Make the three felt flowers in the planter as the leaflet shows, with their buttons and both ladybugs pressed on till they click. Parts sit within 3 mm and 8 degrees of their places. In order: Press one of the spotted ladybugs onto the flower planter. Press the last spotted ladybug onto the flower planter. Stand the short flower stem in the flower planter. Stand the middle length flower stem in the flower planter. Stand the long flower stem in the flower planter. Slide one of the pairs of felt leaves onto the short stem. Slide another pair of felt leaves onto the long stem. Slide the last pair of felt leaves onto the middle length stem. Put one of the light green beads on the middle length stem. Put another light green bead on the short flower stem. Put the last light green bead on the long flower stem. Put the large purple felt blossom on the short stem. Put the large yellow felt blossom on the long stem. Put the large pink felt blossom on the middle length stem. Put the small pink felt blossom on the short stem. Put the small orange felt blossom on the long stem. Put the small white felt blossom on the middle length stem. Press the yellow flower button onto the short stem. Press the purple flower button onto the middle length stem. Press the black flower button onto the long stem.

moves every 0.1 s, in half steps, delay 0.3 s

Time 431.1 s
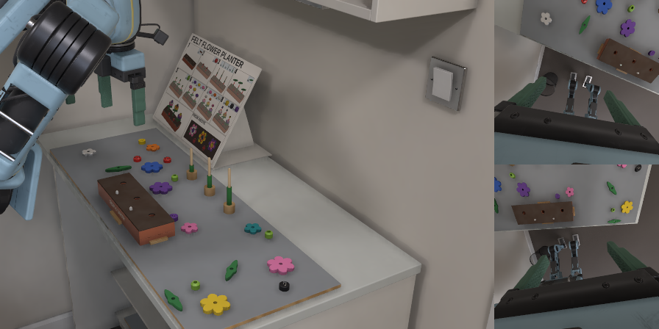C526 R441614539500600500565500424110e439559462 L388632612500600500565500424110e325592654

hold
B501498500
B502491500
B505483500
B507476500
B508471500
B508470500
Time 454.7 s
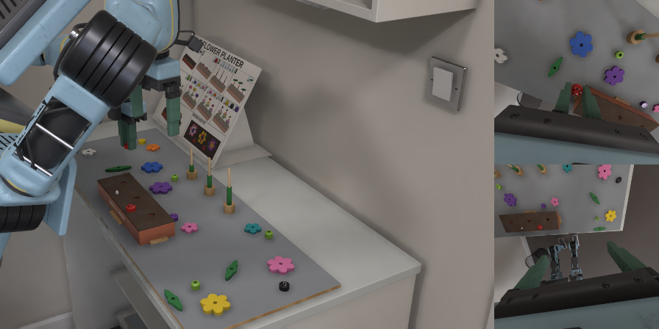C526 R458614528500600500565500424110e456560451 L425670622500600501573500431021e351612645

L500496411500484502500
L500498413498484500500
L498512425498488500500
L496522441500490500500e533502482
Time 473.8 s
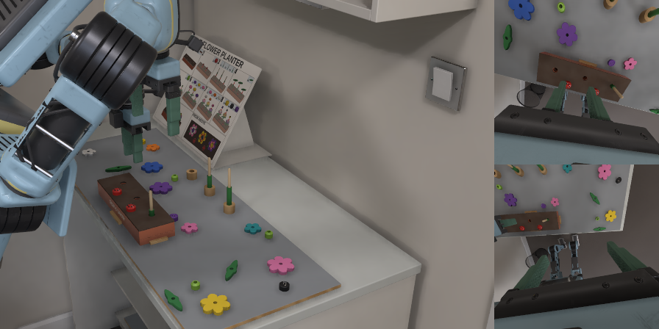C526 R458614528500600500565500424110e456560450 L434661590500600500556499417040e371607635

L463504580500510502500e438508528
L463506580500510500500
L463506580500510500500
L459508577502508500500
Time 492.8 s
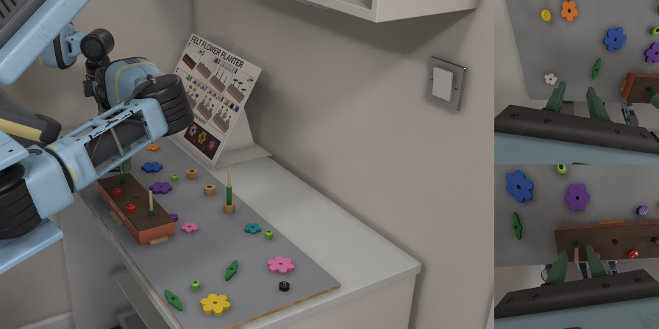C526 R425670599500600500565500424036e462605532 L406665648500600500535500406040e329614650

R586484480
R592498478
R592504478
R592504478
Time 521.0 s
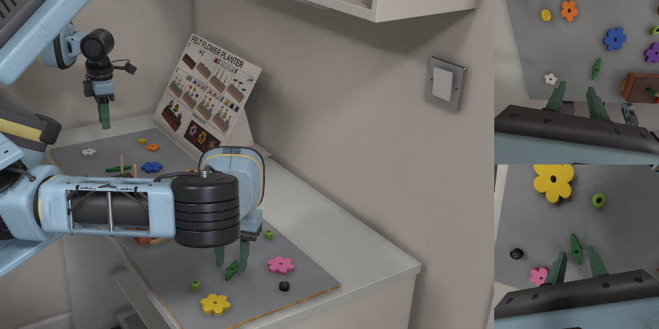C526 R494690522500600500404500529038e487613449 L406665648500600500535500406040e329614650

R500504502
hold
R500500500
hold
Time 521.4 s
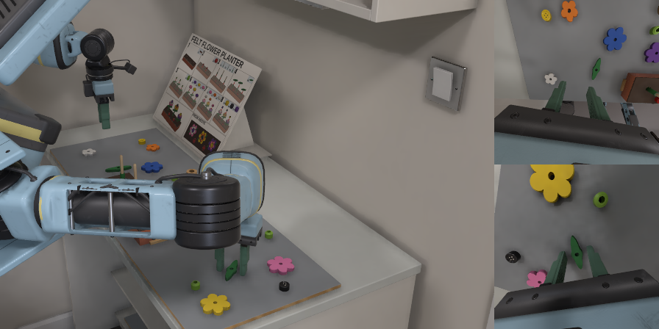C526 R494692522500600500404500529038e487614449 L406665648500600500535500406040e329614650

R500500500500500500495
R500500500
R500500500500500500495
hold
R500500500500500500495
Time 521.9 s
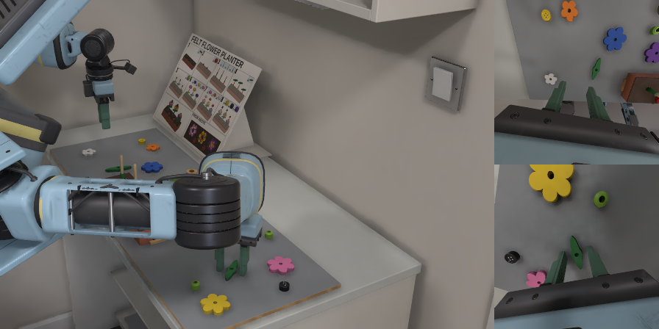C526 R494693523500600500404500529034e487614449 L406665648500600500535500406040e329614650

hold
R500500500500500500495
hold
R500500500500500500495
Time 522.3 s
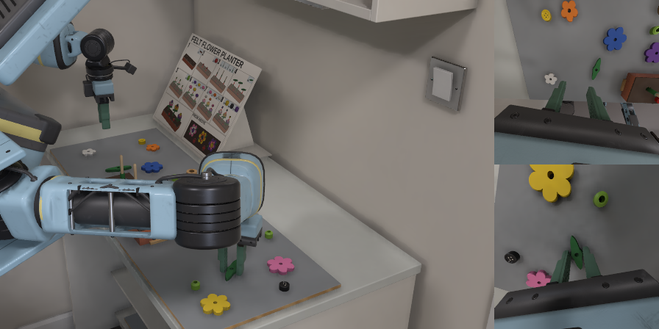C526 R494693523500600500404500529024e487614449 L406665648500600500535500406040e329614650

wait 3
R500488500
R500476498
R498460500
R498444500
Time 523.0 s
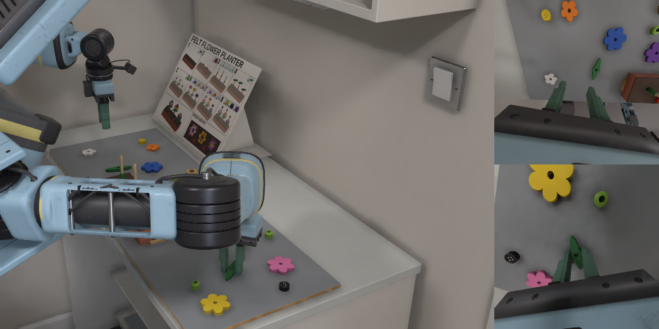C526 R494693523500600500404500529020e487614449 L406665648500600500535500406040e329614650

R498424502e493470493
R493412505500496500500
R479412519500486500500
R467420532498478500500
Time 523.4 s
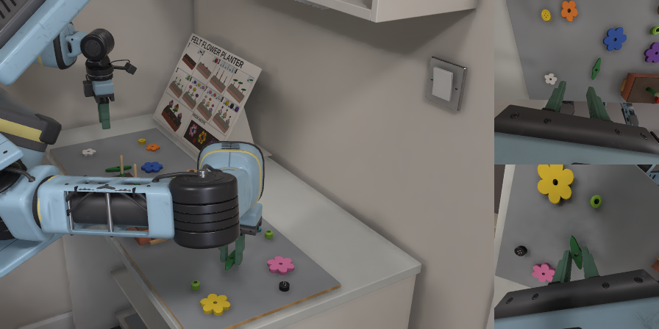C526 R494684522500600500404500529020e486612447 L406665648500600500535500406040e329614650

R460438543498472500500
R457460549500468500500e504468547
R455476550500464500500
R455486548500464500500
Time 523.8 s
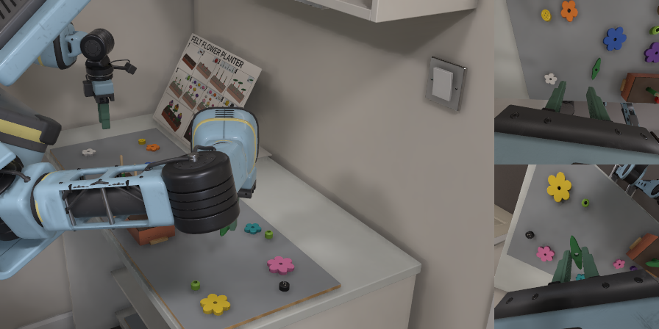C526 R490666526500600500402500520020e485605449 L406665647500600500535500406040e329615650

R453492548500464502500
R453492550502464502500
R450492552502466500500e498484556
R450492552500466500500 L500500500
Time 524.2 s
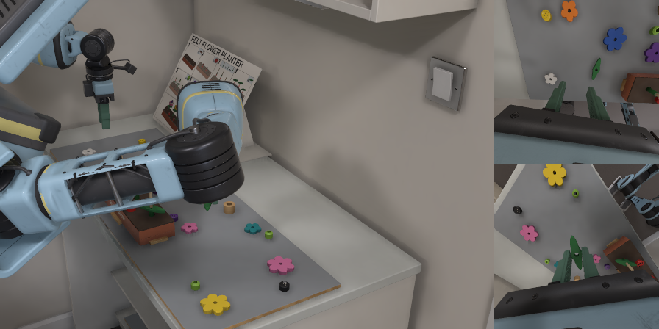C526 R480659537501600499400501494020e486599460 L406665648500600500535500406040e329614650

R450494552500464500500
R450496552500464500500
R450494552500464500500
R448492551500464500500e486488561
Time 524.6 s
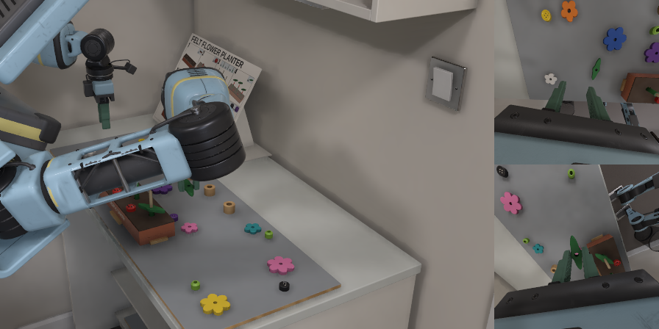C526 R469657548500600500405500468020e486596473 L406665648500600500535500406040e329614650

R449492549502466500500
R451492548502466500500
R451492548500464502500
R451494548500464502500
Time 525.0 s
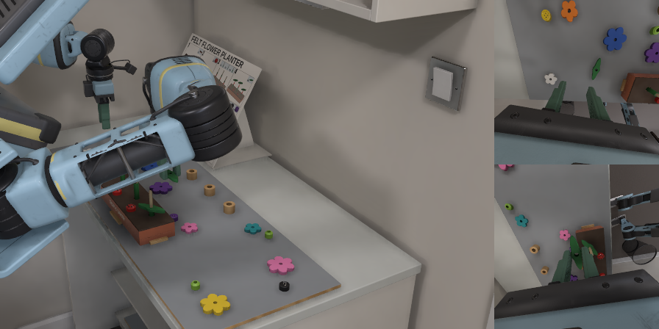C526 R458656559500600499418500443020e484595487 L406665648500600500535500406040e329614650

R451494550500466500500e476494559
R453494548500468500500
R460498541500472500500
R470504530502478500500
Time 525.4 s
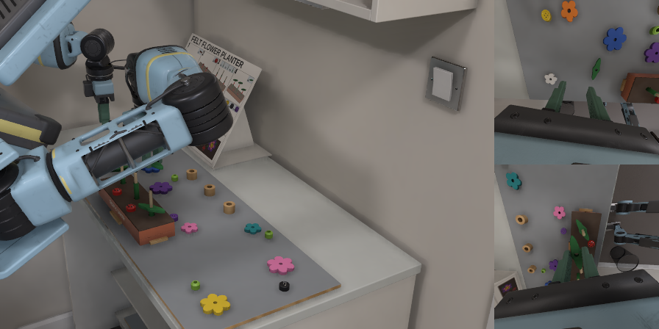C526 R448655569500600500435499424020e480594500 L406665648500600500535500406040e329615650

R479510523502484500500
R486518516500490500500
R493520509500494500500
R497518504
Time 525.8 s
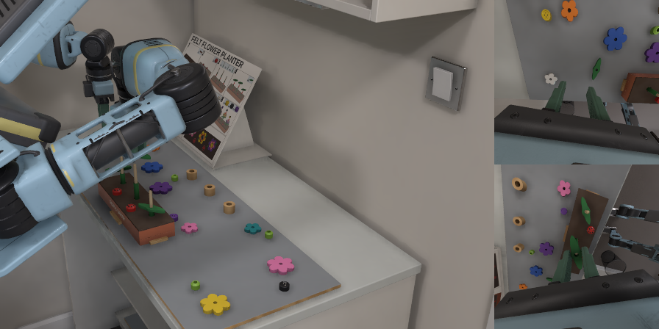C526 R439654578500600500453500412020e475594510 L406665648500600500535500406040e329614650

R500512500
R500508500
R500504500
hold
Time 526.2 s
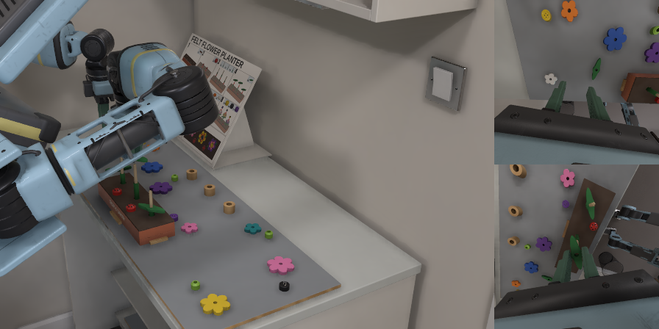C526 R437658581500600500458500409020e474596513 L406665648500600500535500406040e329614650

hold
R500502500500498500500
R500506500500496500500
R500508500
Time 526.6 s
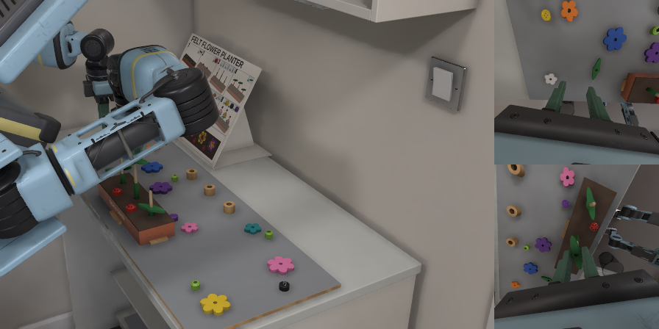C526 R437659581500600500458500409020e474597513 L406665648500600500535500406040e329614650

R500506500
R500506498
R500506498
R500506500
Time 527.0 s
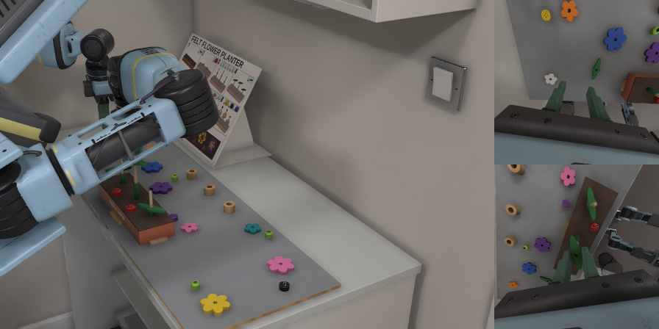C526 R437660581500600500459500409020e474598513 L406665648500600500535500406040e329614650

R500506500
R500506500
R502506500
hold
